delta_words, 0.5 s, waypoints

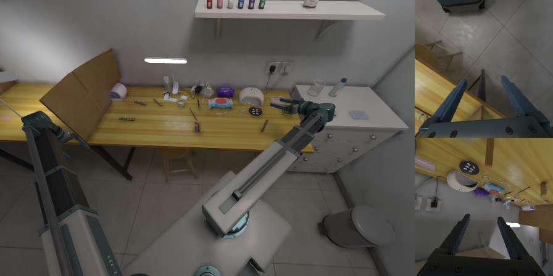R 383 552 657, -48 41 77, -85 0 -53, 64. L -688 691 425, 0 100 0, -74 0 -67, 80. Camera 1557, 0 80 60, 100 0 0

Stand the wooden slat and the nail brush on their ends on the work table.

done
